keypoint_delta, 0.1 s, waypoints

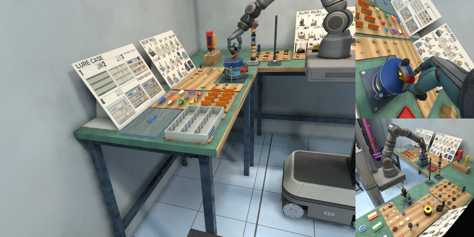R 281 272 1398, 2 100 0, -100 2 -4, 15, tips 13 20 104, 13 58 105, 5 37 62. Base. Camera 1223, -5 42 91, 99 11 0

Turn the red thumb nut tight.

R500498501482501520510499478t500501500i500500500m500500500 B500500500
